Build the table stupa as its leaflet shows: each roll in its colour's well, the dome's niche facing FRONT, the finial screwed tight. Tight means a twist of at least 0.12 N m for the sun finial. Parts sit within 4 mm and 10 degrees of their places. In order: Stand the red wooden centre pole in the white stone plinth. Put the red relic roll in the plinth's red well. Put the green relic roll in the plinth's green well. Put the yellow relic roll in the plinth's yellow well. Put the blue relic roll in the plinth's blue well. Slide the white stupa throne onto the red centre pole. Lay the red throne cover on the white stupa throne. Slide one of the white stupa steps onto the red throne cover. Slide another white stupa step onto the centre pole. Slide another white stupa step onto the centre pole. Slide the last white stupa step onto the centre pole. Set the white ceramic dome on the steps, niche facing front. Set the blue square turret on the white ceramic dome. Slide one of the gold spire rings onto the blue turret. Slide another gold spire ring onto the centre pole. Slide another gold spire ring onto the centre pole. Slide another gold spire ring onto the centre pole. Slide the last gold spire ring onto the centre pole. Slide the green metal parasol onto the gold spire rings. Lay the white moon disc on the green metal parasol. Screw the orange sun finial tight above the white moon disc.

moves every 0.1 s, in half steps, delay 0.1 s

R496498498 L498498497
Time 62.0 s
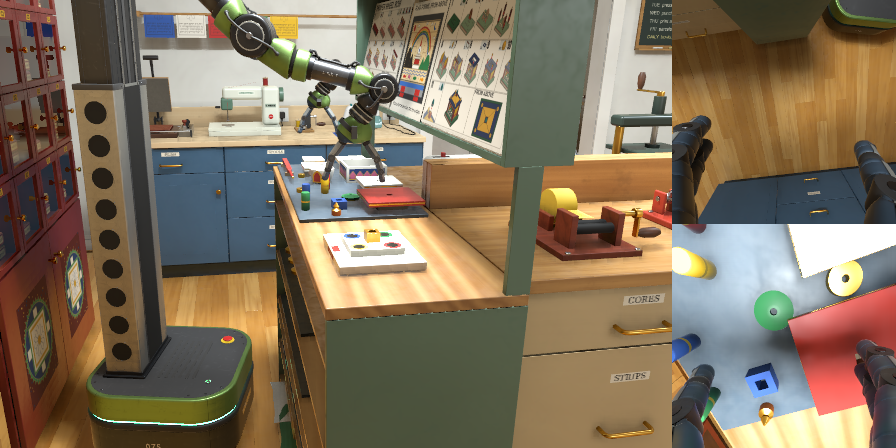C516 R513577625500600500600500495126t500425646i512574647m488574647e449491628 L484578831500600500400500505126t500575645i512426647m488426647e436497779

Lt500502499i500498499m500498499
Lt500510495i500490495m500490495
Lt500520488i500480489m500480489
Lt500524483i500475484m500475484
Lt500519486i500480486m500480486
Lt500511491
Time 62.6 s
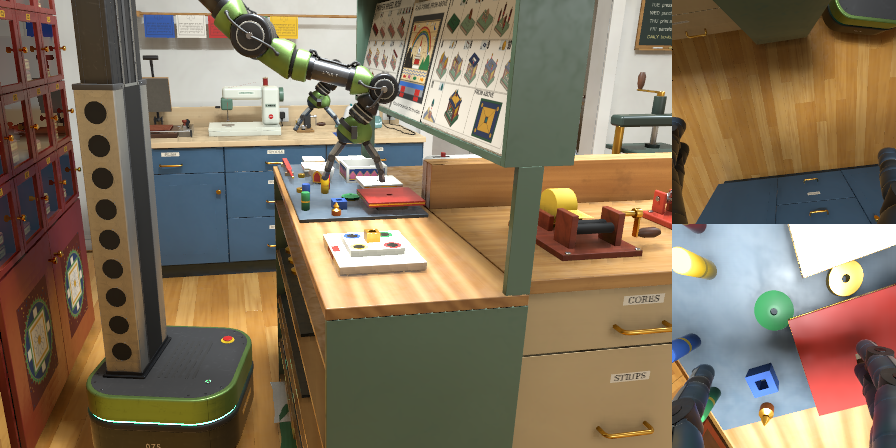C516 R513578625500600500600500495126t500425646i512574647m488574647e450491628 L484578831500600500400500505126t500592636i512409638m488409638e436497779

hold
hold
R498498497 L496496501
R504494482 L488490514
R511490469501500494500 L477480533502500499500
R524488456499502476500 L467464553510506490500
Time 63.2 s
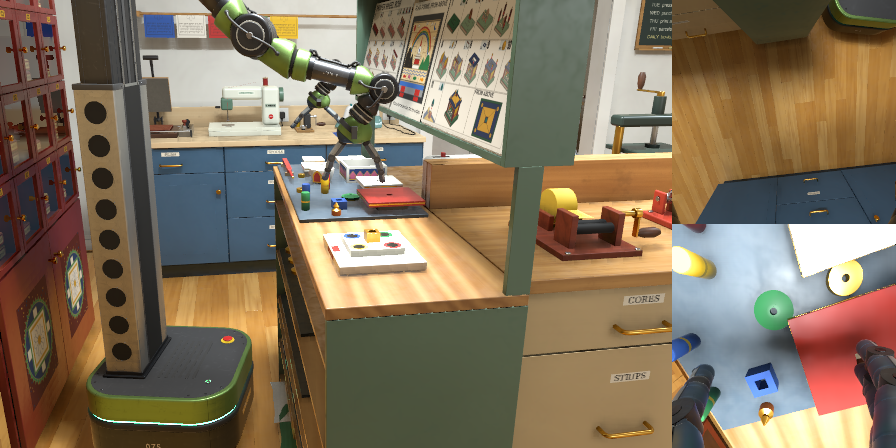C516 R513577625500600500600500495126t500425646i512574647m488574647e450491628 L484577831500600500400500505126t500603627i512398629m488398629e436497779

R532488456497504457500 L462450565520512480500t500496503i500505503m500505503
R527482466498504441500 L451438571532518473500t500487509i500513508m500513508
R521472481496504435500 L446428574539522472500
R510464497496504432500 L442424579540518480500t500489508i500512508m500512508
R506462508496506432500 L443424587534510492500t500490507i500510507m500510507
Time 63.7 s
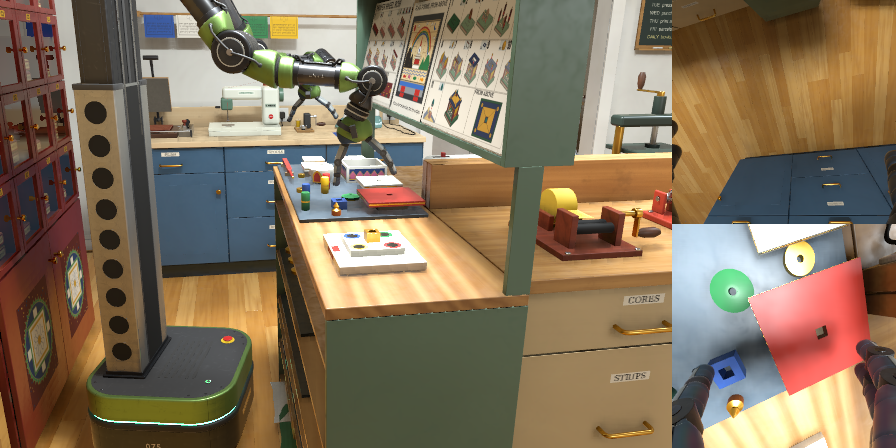C516 R520575618524597498597476494126t500425646i512574647m488574647e436502626 L478569844512599511401510512126t500596632i512406634m488406634e423505775

R503462518496506432500 L447424591522496506500t500487508i500513508m500513508
R501462522496506432500 L452426592511484517500t500487508i500513508m500513508
R499458526493504432500 L457430586501476522500t500487506i500513506m500513506
R494456528493506432500 L462438575496474521500t500489503i500512503m500512503
R486452528493506432500 L467450556494480515500t500489501i500511501m500511501
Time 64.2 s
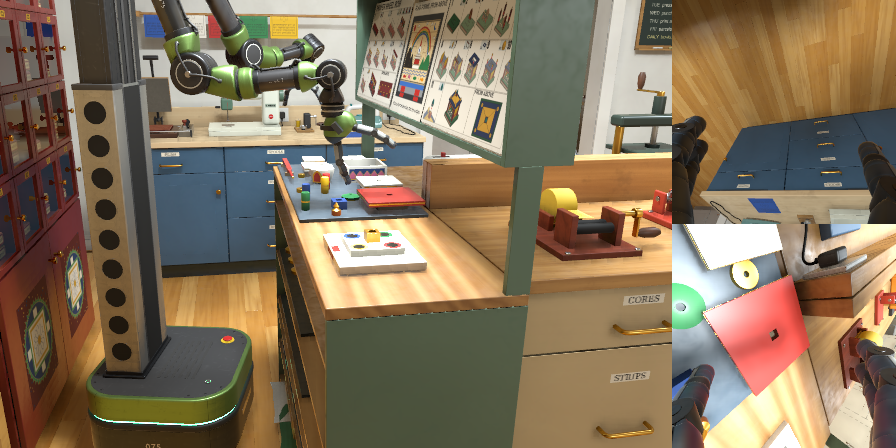C516 R523566620569572492571430492126t500425646i512574647m488574647e410515630 L466552865511595528401507514126t500577644i512424646m488424646e422504781

R478448527493506432500 L475462539t500488500i500512500m500512500
R467446526492508433500 L485476519t500489500i500511500m500511500
R455444524490508432500 Lt500489500i500511500m500511500
R439442519490510432500 Lt500489500i500511500m500511500
R421438512490510435500 Lt500489500i500511500m500511500
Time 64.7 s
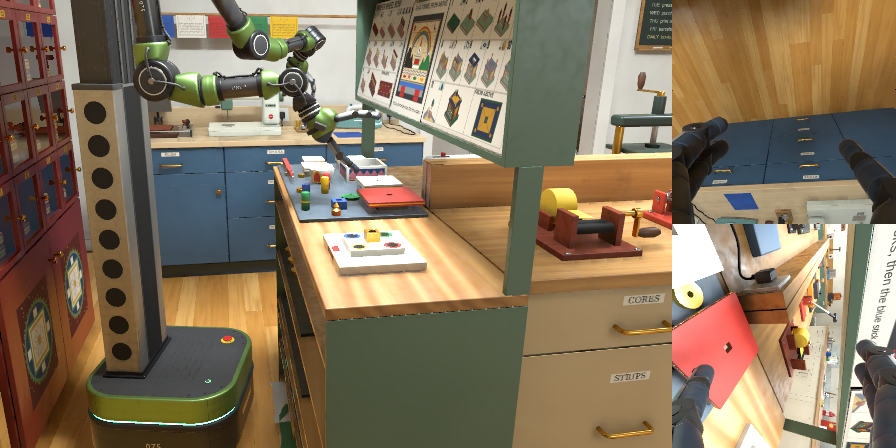C516 R520556626592535485535406495126t500425646i512574647m488574647e385518632 L462545873502597526400501505103t500561646i512441647m488441647e425497789

R403436509493508448500 Lt500489500i500512500m500512500
R390436501494504462500 L497498500500500500500t500489500i500512500m500512500
R385434488 Lt500489500i500512500m500512500
R387432471 Lt500489500i500512500m500512500
R406428446 Lt500488500i500512500m500512500
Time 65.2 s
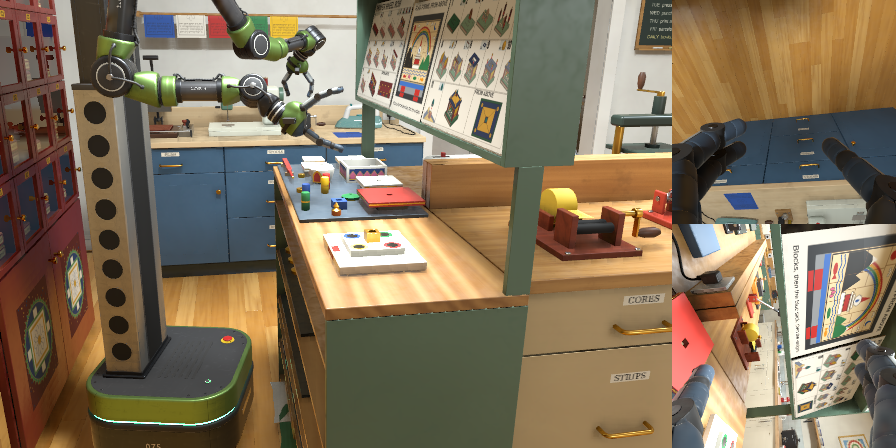C516 R500540628598497479497400501126t500425646i512574647m488574647e359515629 L462545873502597526400500505067t500543646i512459647m488459647e426497789

R433426426 Lt500488500i500511500m500511500
R467434417499502498500 Lt500495499i500504499m500504499
R494446419 Lt500484495i500512497m500512497
R510462431 Lt500496499i500503499m500503499
R516474445 Lt500487497i500510498m500510498
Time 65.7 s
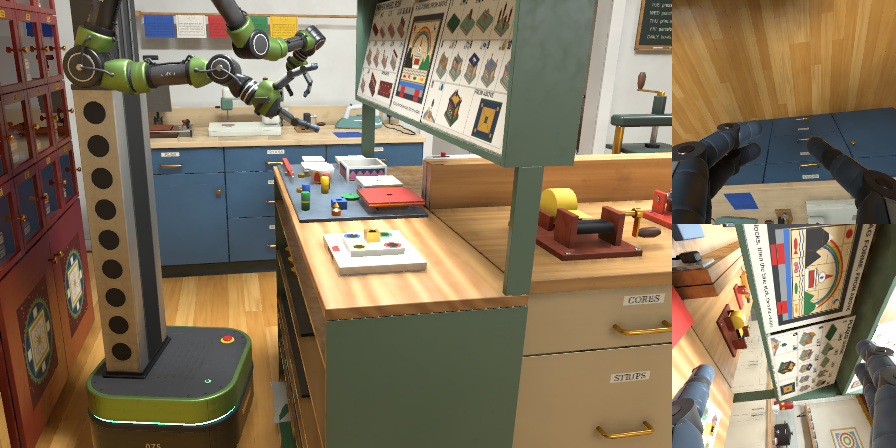C516 R487526615598496478496400501126t500425646i512574647m488574647e346510635 L462545873502597526400501505039t500528645i512472646m488472646e426497790

R509488466 Lt500505502i500498501m500498501
R503494480
Lt500507502
hold
Li500499501m500499501
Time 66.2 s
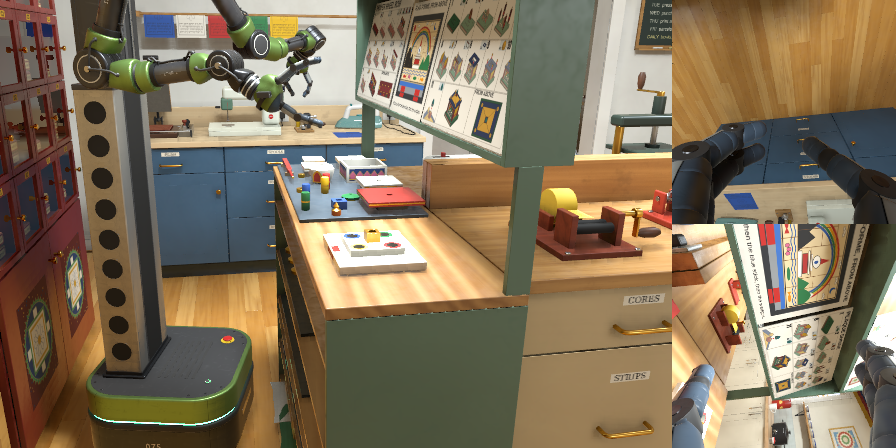C516 R489523608597495478495400502126t500425646i512574647m488574647e349512640 L462545873502597526400500505034t500526645i512475646m488475646e426497789

hold
R499500498
hold
L496494495
R495500496
hold
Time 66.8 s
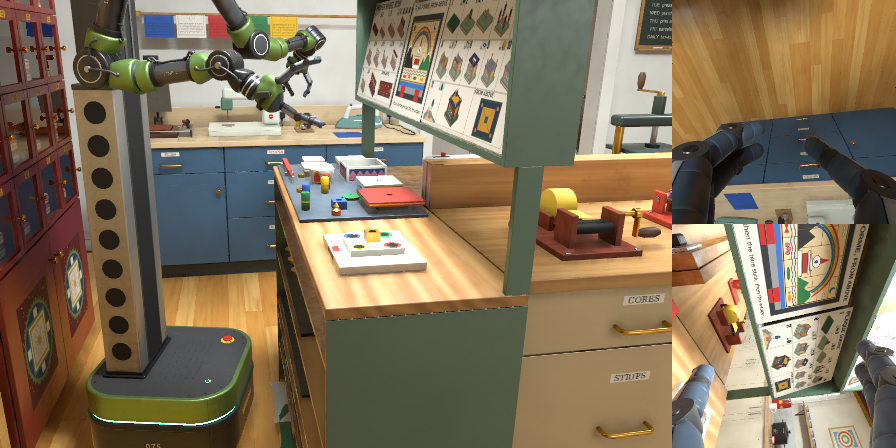C516 R489523608597495478495400502126t500425646i512574647m488574647e349512639 L462545873502597526400500505036t500527645i512474647m488474647e426497789

hold
hold
hold
B500499500
B501494501
B503487503
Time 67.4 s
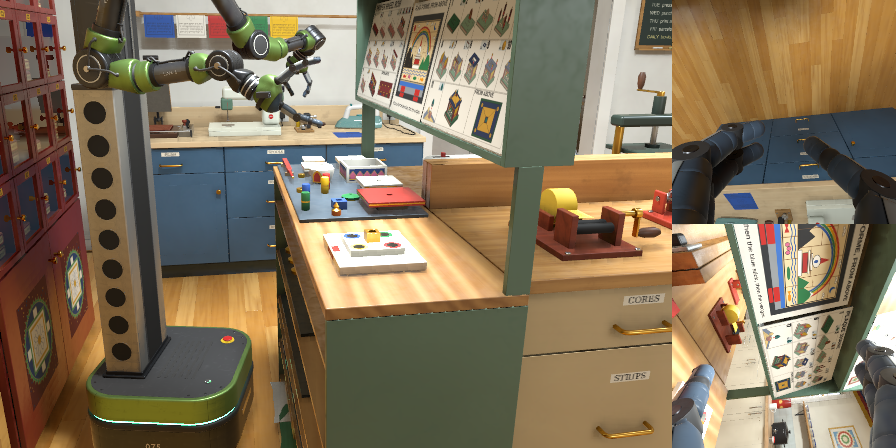C516 R489523608597495478495400502126t500425646i512574647m488574647e349512639 L462545873502597526400500505036t500527645i512474647m488474647e425497789

R500500493 B504480504
L500494490 B505474505
B507467507
B509461508
B509456509
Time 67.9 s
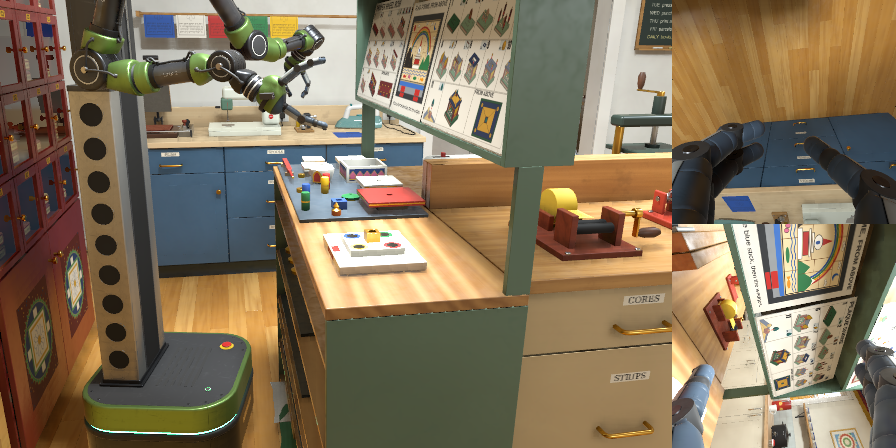C516 R493523597598495480495400501126t500425646i512574647m488574647e352512628 L460545861501597526400501503036t500527645i512474647m488474647e425497778

B510451510
B511446511
B513442512
B513438513
B514434514
